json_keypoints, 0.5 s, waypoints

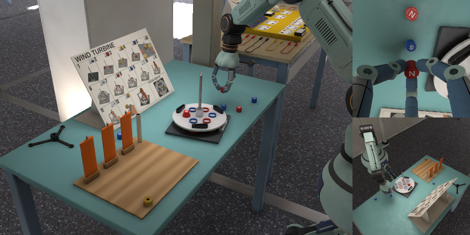R 489 -247 94, 3 12 -99, 26 96 12, 17, tips 0 -16 146, 14 8 146, -15 9 146. Base. Camera -2 970 713, 44 -75 -50, -86 -50 0
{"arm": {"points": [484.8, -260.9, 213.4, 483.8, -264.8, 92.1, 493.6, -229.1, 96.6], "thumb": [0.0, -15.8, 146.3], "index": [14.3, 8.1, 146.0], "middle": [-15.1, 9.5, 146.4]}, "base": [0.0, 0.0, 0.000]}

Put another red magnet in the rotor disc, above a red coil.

{"arm": {"points": [505.4, -183.7, 217.0, 505.0, -180.4, 96.6, 505.0, -157.9, 99.3], "thumb": [0.0, -10.0, 143.9], "index": [8.4, 4.6, 143.1], "middle": [-7.2, 4.3, 142.6]}}
